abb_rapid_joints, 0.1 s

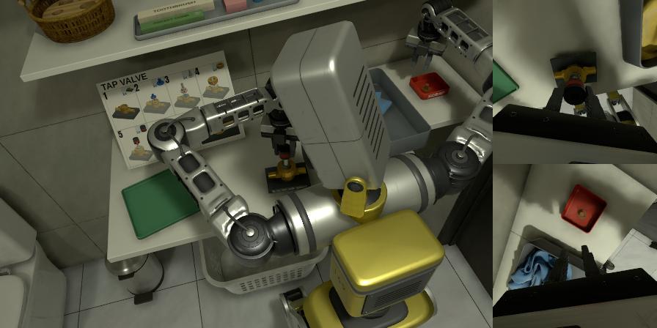R joints 100 63 -89 68 -96 94 -122, 510 -495 151, 14 -10 -99, -80 -60 -5, 26. L joints 104 23 -92 110 104 -89 52, 361 35 133, 0 0 -100, -56 -83 0, 35. Torso joints 390. Base. Camera -316 257 931, 64 -10 -76, -31 -94 -14
T_ROB_R: MoveAbsJ [100.4,63.5,-89.4,68.4,-95.6,93.5,-122.5], vmax, fine, tool0;
T_ROB_R: g_MoveTo 26.0;
T_ROB_L: MoveAbsJ [104.5,23.3,-92.4,109.9,103.8,-88.6,51.8], vmax, fine, tool0;
T_ROB_L: g_MoveTo 35.4;
Set_torso [390.4];
Set_base [0.0,0.0,0.0];

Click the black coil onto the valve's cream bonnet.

T_ROB_L: MoveAbsJ [104.0,23.3,-92.7,110.3,103.1,-88.1,52.1], vmax, fine, tool0;
T_ROB_L: g_MoveTo 25.4;
Set_base [0.1,0.0,0.0];
